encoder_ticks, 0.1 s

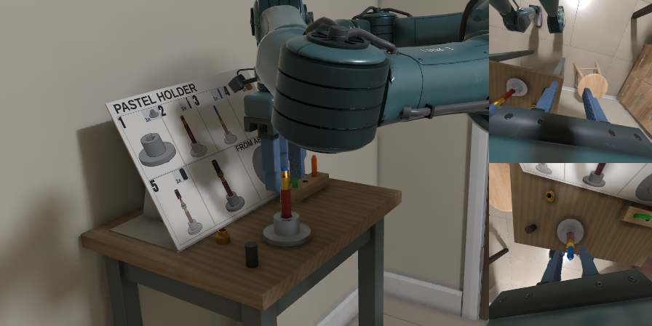R joints 86 11 -84 88 -95 95 61, 450 15 157, 0 0 -100, 25 -97 0, 32. L joints 99 66 -88 128 -81 96 -128, 346 249 211, 0 0 -100, 19 98 0, 48. Torso joints 386. Base. Camera 29 966 484, 44 -84 -31, -89 -45 -6
3022,2177,1095,3045,972,3129,2744,32,3175,2801,1051,3508,1132,3142,588,48,386,0,0,2048

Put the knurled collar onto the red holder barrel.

3024,2179,1097,3049,974,3132,2747,32,3175,2797,1051,3503,1131,3142,587,48,386,0,0,2048
